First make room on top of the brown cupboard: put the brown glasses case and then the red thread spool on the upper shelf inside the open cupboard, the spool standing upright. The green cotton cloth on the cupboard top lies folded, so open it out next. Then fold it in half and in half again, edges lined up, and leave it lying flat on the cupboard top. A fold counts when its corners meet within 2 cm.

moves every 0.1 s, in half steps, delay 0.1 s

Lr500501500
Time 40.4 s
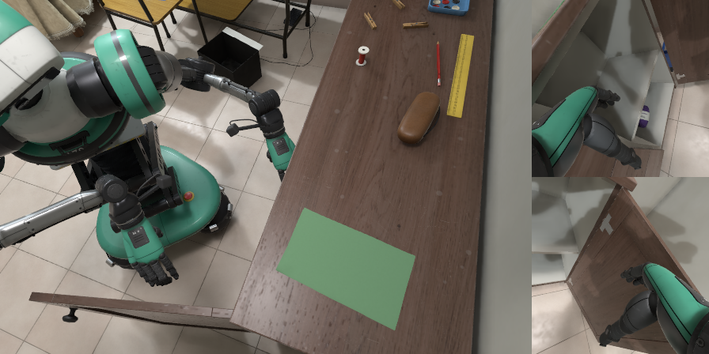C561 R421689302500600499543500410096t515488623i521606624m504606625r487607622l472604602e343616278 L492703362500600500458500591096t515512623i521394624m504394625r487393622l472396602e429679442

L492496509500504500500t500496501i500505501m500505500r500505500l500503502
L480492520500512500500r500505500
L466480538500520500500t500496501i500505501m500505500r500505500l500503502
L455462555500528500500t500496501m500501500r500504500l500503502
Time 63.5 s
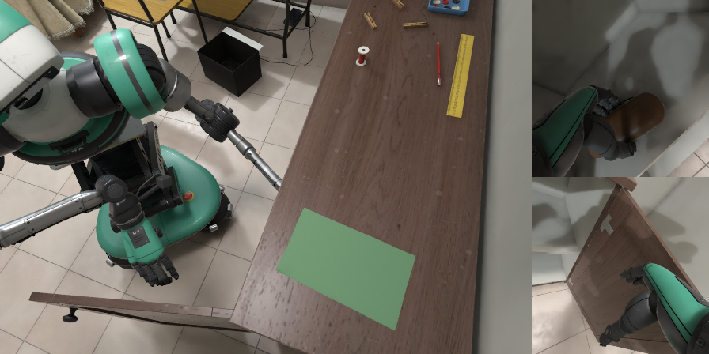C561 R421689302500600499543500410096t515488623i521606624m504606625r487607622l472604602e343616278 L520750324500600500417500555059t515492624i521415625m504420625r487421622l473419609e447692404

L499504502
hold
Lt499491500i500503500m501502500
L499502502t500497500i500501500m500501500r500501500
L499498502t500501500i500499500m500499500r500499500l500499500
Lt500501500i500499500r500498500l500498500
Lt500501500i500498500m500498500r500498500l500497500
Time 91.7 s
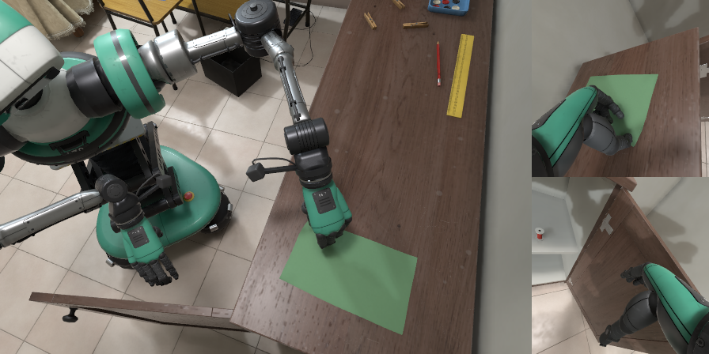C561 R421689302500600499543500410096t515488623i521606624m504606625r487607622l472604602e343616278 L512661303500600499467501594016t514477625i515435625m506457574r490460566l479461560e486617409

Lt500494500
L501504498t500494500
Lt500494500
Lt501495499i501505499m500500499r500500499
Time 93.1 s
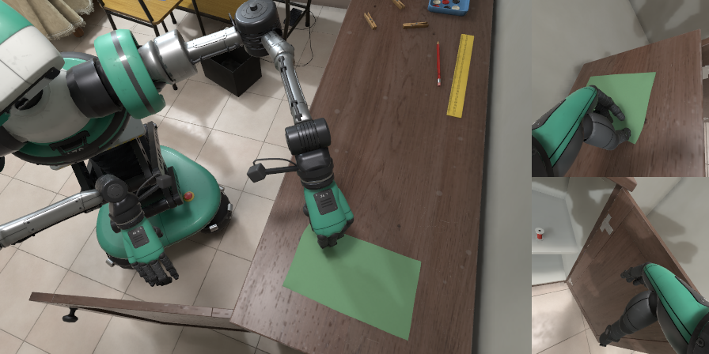C561 R421689302500600499543500410096t515488623i521606624m504606625r487607622l472604602e343616278 L512660303500600499467501594006t515468625i516438625m506456575r490460566l479461560e486616408

hold
hold
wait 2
L500496493503494499500t500505500i499494500
L503494485503490499500t500511500i499489500
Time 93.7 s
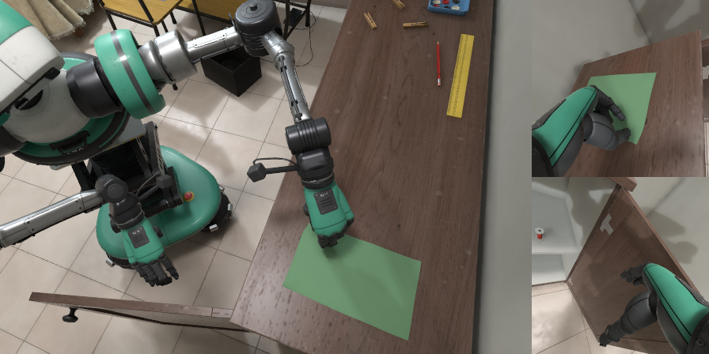C561 R421689302500600500543500410096t515488623i521606624m504606625r487607622l472604602e343616278 L512659303500600499467501594006t515468625i516438625m506456575r490460566l479461560e486616408

L505496482502492501500t500516500i499484500
L505498484t500515500i500486500
L504498491i500491500
hold
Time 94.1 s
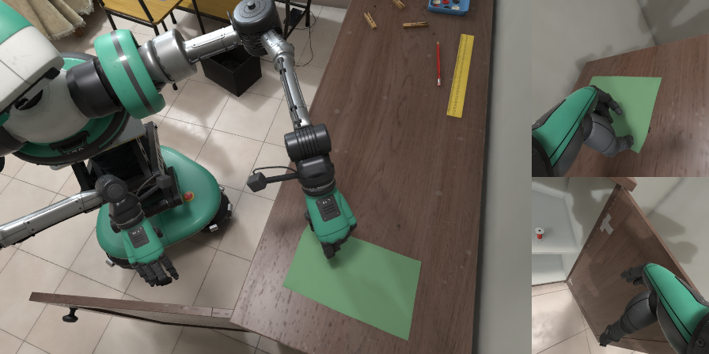C561 R421689302500600499543500410096t515488623i521606624m504606625r487607622l472604602e343616278 L513659299500600501462499592031t515485625i515421625m506456575r490460566l479461560e486612404

hold
hold
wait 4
L500504500
L500510500
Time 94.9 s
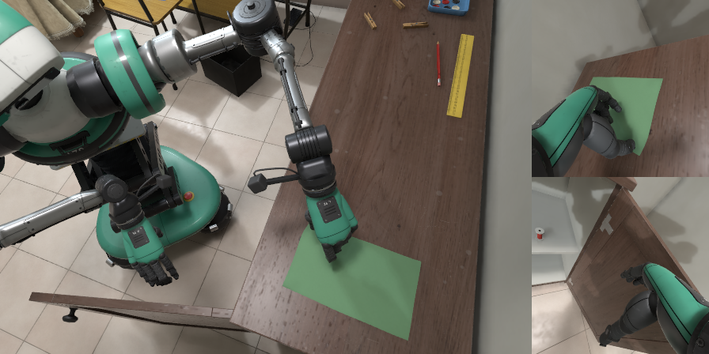C561 R421689302500600500543500410096t515488623i521606624m504606625r487607622l472604602e343616278 L513659299500600501462499592035t515488625i515419625m506456575r490460566l479461560e486612404

L499512502
L499510502
hold
L500502500
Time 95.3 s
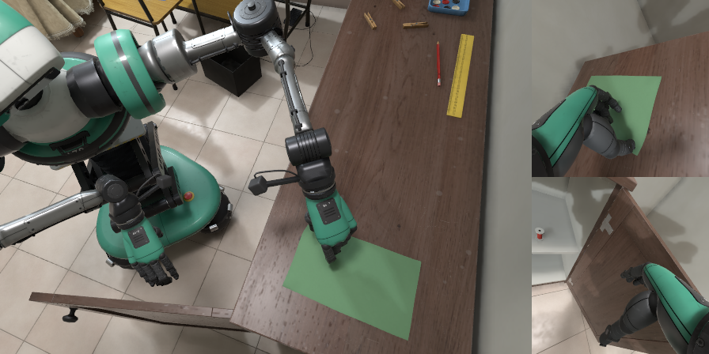C561 R421689302500600499543500410096t515488623i521606624m504606625r487607622l472604602e343616278 L513661299500600500462500592035t515488625i515419625m506456575r490460566l479461560e486612404

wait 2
Lt500498499i500501500
Lt500492500i500506500
Lt500487500i500512500
Lt500488500i500512500
Lt500489500i500512500
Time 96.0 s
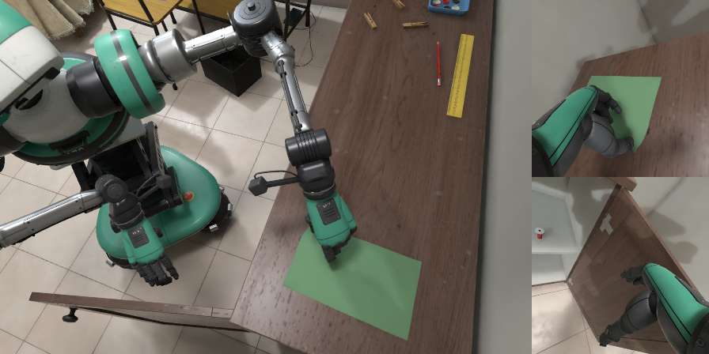C561 R421689302500600500543500410096t515488623i521606624m504606625r487607622l472604602e343616278 L513661299500600500462500592023t514479625i515426625m506457575r490460566l479461560e486612404

Lt501500500i501502500
Lt501495499i501507499m500500499r500500499l500500499
Lt501490497i501512497m500500497r501500497l500500497
Lt501488497i501513497
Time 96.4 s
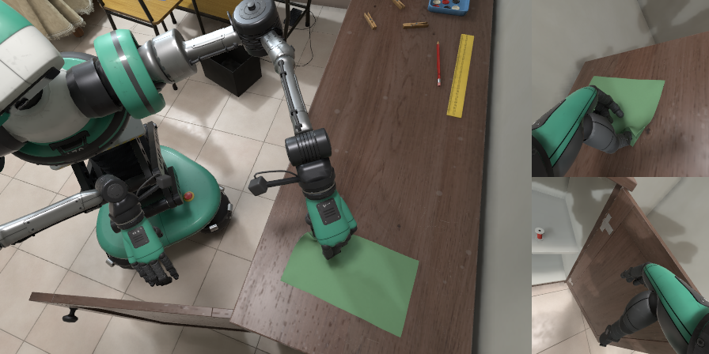C561 R421689302500600500543500410096t515488623i521606624m504606625r487607622l472604602e343616278 L513661299500600500462500592015t515474624i515432625m506457574r490460566l479461560e486612404

Lm500500497r500500497l501500497
Li501505499m500500497r500500497l501499498
Lt500497500m500500497r500500497l501499498
Li500502500m500500497r500500497l500500498
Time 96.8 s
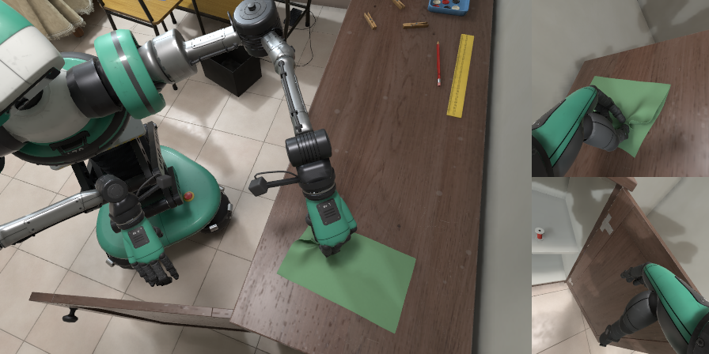C561 R421689302500600500543500410096t515488623i521606624m504606625r487607622l472604602e343616278 L513661299500600501462499592000t516462622i517445623m506457570r490460562l479460556e486612404

Lt500497500i500502500m500500497r500500497l500500498
Lt500498500m500500497l500500498
Lt500501501i500500501m500500497r500499498l500499498
Li500499501m500499498
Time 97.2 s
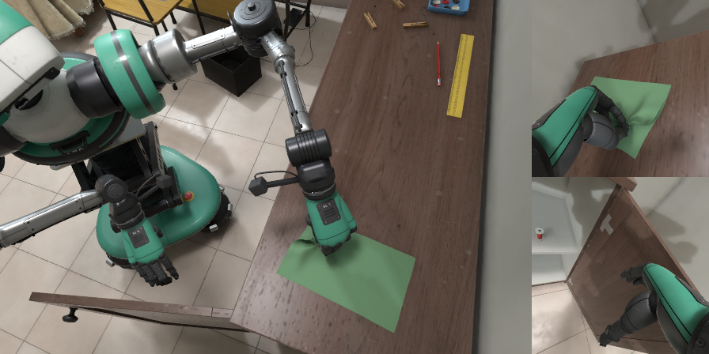C561 R421689302500600499543500410096t515488623i521606624m504606625r487607622l472604602e343616278 L513661299500600501462499592000t516460622i517446623m506457566r490460559l479460553e486612404

Lr499498500
Lm500499501l500500501
Lt500499500
Lm500500501
hold
Li500501500
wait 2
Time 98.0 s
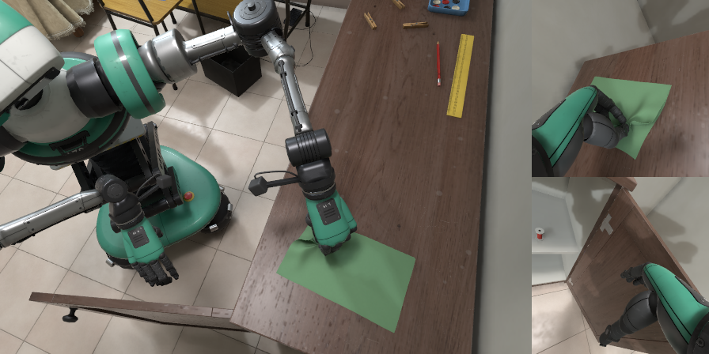C561 R421689302500600500543500410096t515488623i521606624m504606625r487607622l472604602e343616278 L513661299500600501462499592000t516461623i517446624m507456566r490458558l478459553e486612404

Lm500500501
L499502502
hold
L500502500r500500501
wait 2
L500490500
L499478497
L500466496
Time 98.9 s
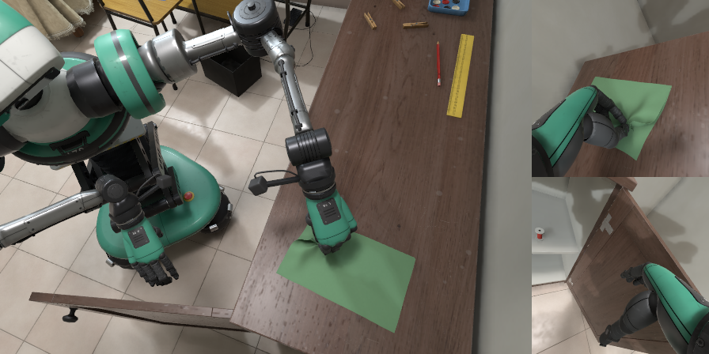C561 R421689302500600500543500410096t515488623i521606624m504606625r487607622l472604602e343616278 L513660299500600501462499592000t516461623i517446624m507456566r490458559l478459553e486612404

L502460494t500499500
L502456489t499503502i499497502m500501508r500502507l501502506
L503454485t499500502i499499502
L503460488t499498501i500501501
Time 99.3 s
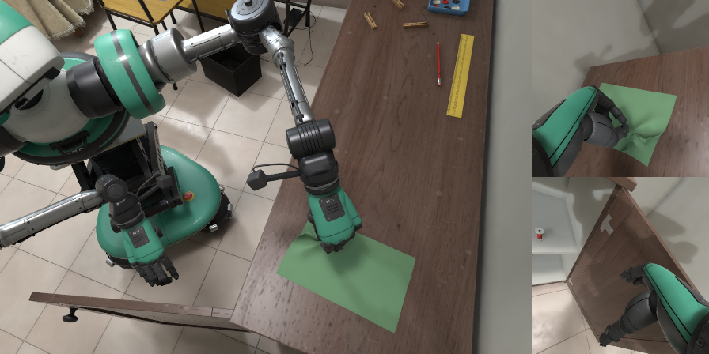C561 R421689302500600499543500410096t515488623i521606624m504606625r487607622l472604602e343616278 L514651297500600501462499592000t515462624i516444625m507457571r490460563l479461556e485609402

L504470491t500495500i501505500l500500502
L502484494498500499500t500497499i500504499
Lt501493498i501507498m500500497r500499498l500499498
L499500502r500500497l501500497
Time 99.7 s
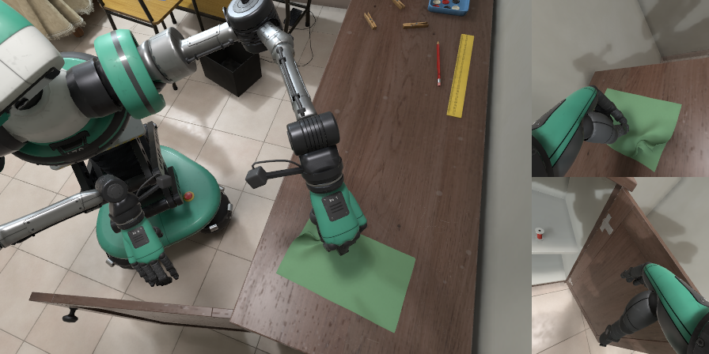C561 R421689302500600499543500410096t515488623i521606624m504606625r487607622l472604602e343616278 L514646295500600500462500592000t515460624i516447626m507457574r490460566l479461560e485606399

Lt501495499m500500497r500500497l501500497
Lt500495499m500500497r500500498l500500498
L499500502500504500500t500499499i500501499m500500498
L499500502500510500500t500510500i499490501m500500501r500500501l500500501
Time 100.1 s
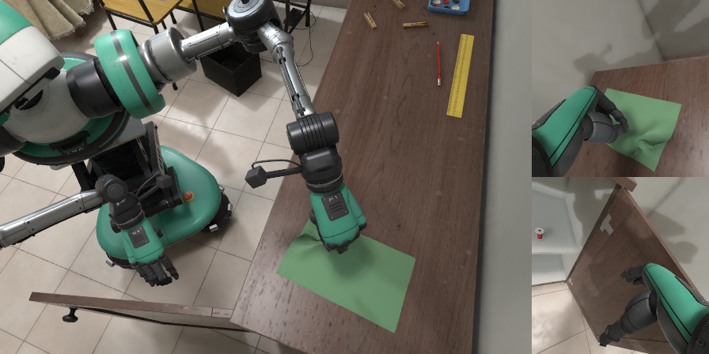C561 R421689302500600500543500410096t515488623i521606624m504606625r487607622l472604602e343616278 L514646295500600500463500593000t515459625i516448626m507456569r490460562l479461556e485606399

L497504505500520500500t500520500i499480501m500500504r500500502l501501502
L496506507500528500500t500521500i499479500m500500505l501501503
L495508508500532500500m500500502r500500502l500500502
L494506510500532500500m500500501r500500502
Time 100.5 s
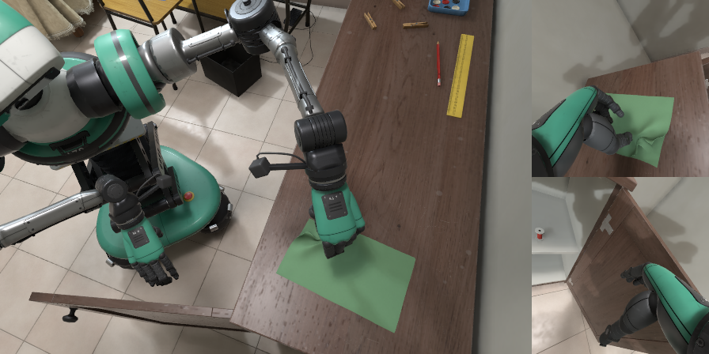C561 R421689302500600500543500410096t515488623i521606624m504606625r487607622l472604602e343616278 L513648296500600500481500598023t515480624i515427626m507457574r490460565l479461559e485608400

L494506510500534500500
L495508508500534500500
L495508508500534500500
L496508509500534500500
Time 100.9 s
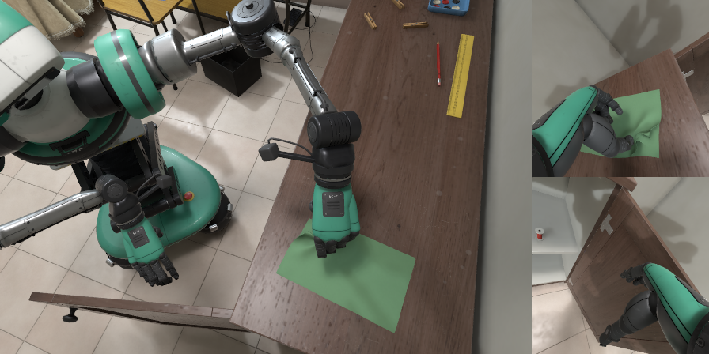C561 R421689302500600499543500410096t515488623i521606624m504606625r487607622l472604602e343616278 L512649298500600500504500600026t515482624i515425626m507457574r490460566l479461559e486609400

L494506510500536500500
L494508510500536500500
L495508508500534500500
L495508508500534500500
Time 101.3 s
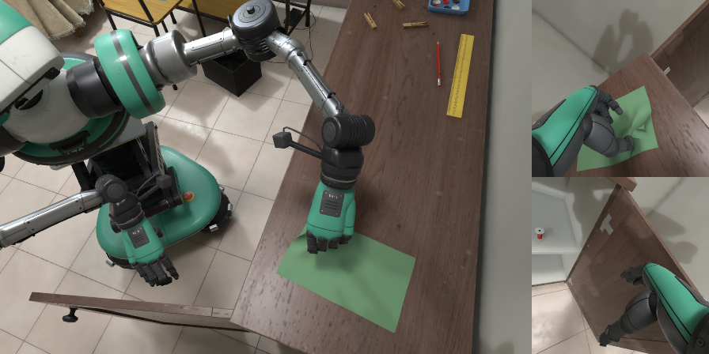C561 R421689302500600499543500410096t515488623i521606624m504606625r487607622l472604602e343616278 L511651300500600500533500594026t515482624i515425626m507457574r490460566l479461559e486610397

L494508510500534500500
L492508509500534500500
L495512508500532500500
L496514507500528500500
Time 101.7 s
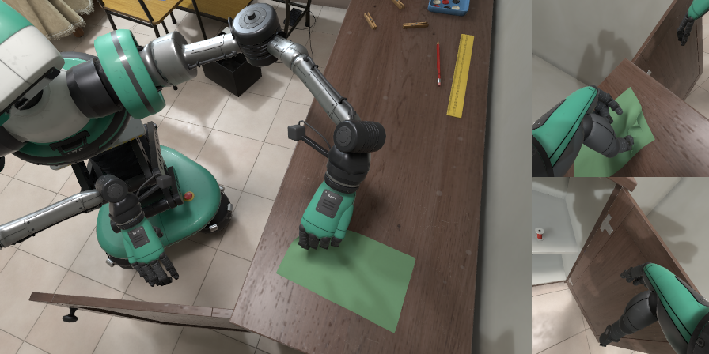C561 R421689302500600499543500410096t515488623i521606624m504606625r487607622l472604602e343616278 L510653302500600499554500584026t515482624i515425626m507457574r490460566l479461559e486611394

L497518505500518500500
L498522503500510500500
L501526503
L500526500
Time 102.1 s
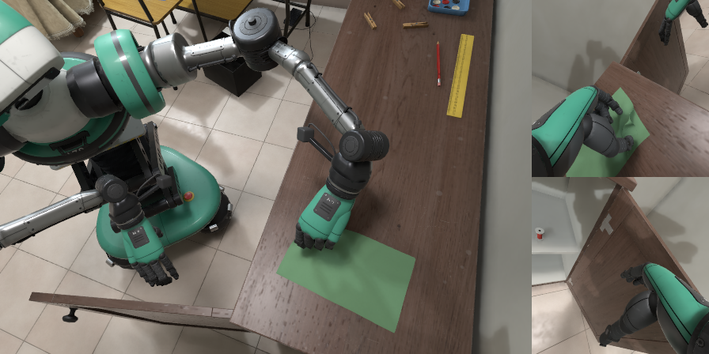C561 R421689302500600500543500410096t515488623i521606624m504606625r487607622l472604602e343616278 L509657303500600499564501577026t515482624i515425626m507457574r490460566l479461559e487612392

L499518502
L499506502
L500500500500500500500
hold
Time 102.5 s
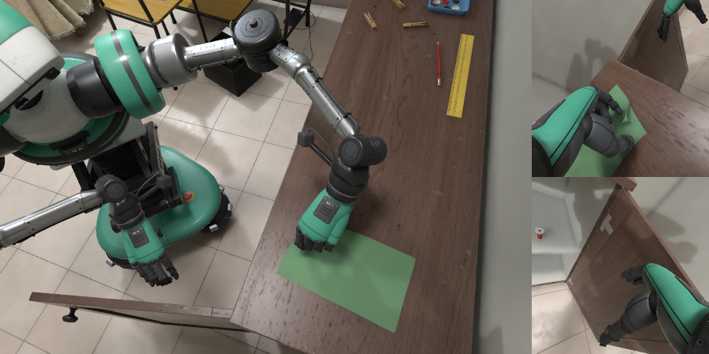C561 R421689302500600500543500410096t515488623i521606624m504606625r487607622l472604602e343616278 L509661303500600499564501577026t515482624i515425626m507457574r490460566l479461559e487613392

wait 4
Lt500497500i499503500
Lt500495500i500505500
Lt500495500i500506500
Lt500496500i500506500
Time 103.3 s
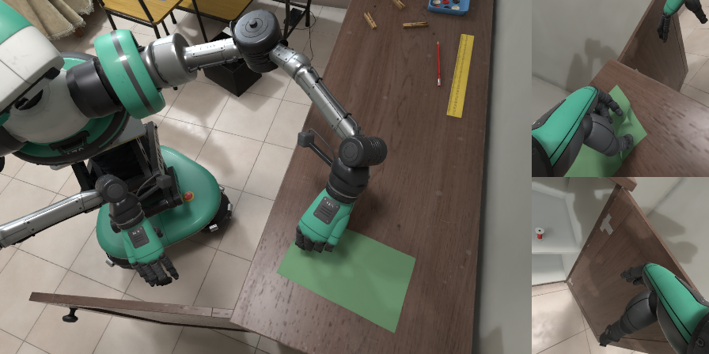C561 R421689302500600500543500410096t515488623i521606624m504606625r487607622l472604602e343616278 L509661303500600499564501577021t515478624i515428626m507457574r490460566l479461559e487613392

Lt500496500i500506500
Li500506500
Lt500496500i500506500
Lt500496500i501507500
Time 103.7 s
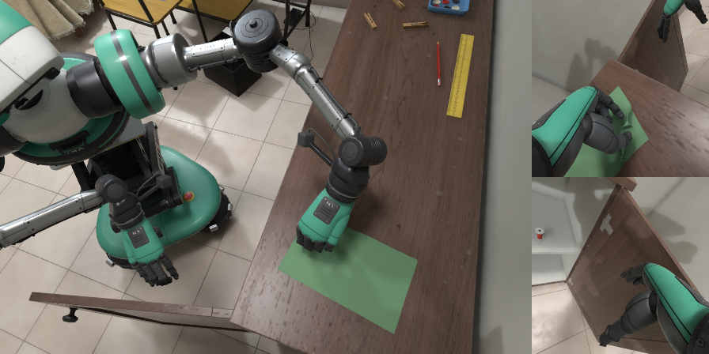C561 R421689302500600500543500410096t515488623i521606624m504606625r487607622l472604602e343616278 L509661303500600499564501577014t515474624i515434626m507457574r490460566l479461559e487613392

Lt500496500i501507500
Lt500496500i501507500
Lt500496500i501507499
Lt500496500i501507499
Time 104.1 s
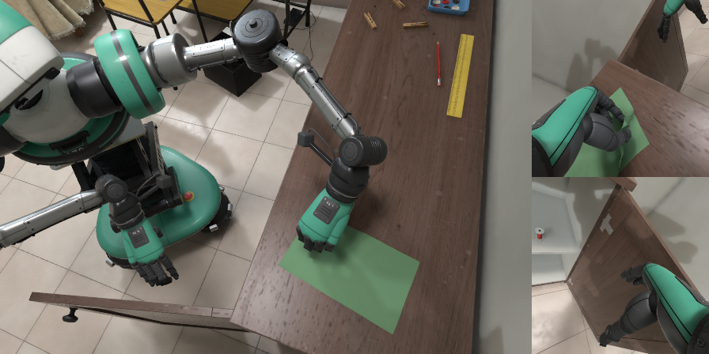C561 R421689302500600500543500410096t515488623i521606624m504606625r487607622l472604602e343616278 L509661303500600499564501577004t515469624i516443626m507457574r490460566l479461559e487613392

Lt500496500i501506499
Lt500495500
Lt500495500i501504499
Lt500495500i500503500
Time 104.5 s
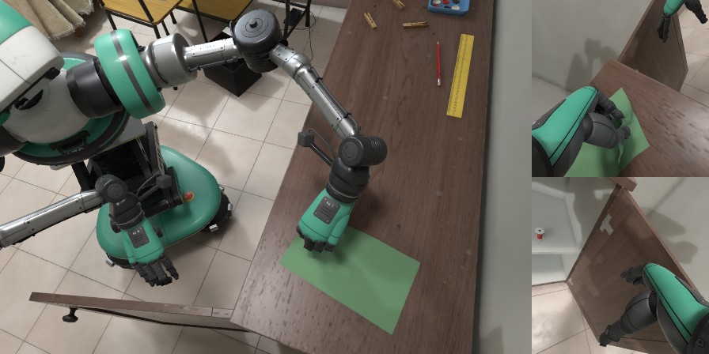C561 R421689302500600499543500410096t515488623i521606624m504606625r487607622l472604602e343616278 L509661303500600499564501577000t515465625i517449625m507457574r490460566l479461559e487613392

Lt500494500i500503500
Lt500493499
Lt500491499i501504498
Lt500492498
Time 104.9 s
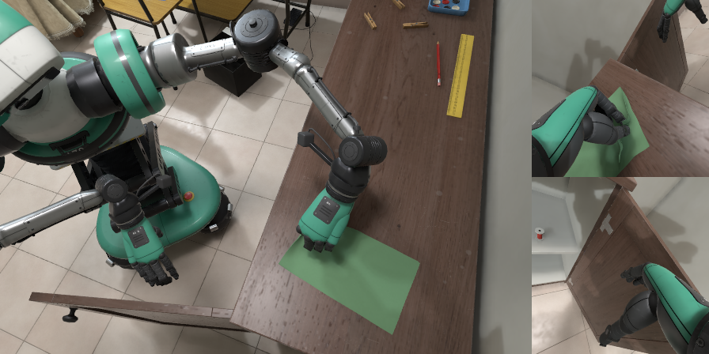C561 R421689302500600499543500410096t515488623i521606624m504606625r487607622l472604602e343616278 L509661303500600499564501577000t515464626i517449625m507457574r490460566l479461559e487613392

Lt501488497i501508498m500500497r500500498l500500498
Lt501487496i501509497r500500497l501500497
Lm500500497r500500497
Lm500500497r500500497l501499497
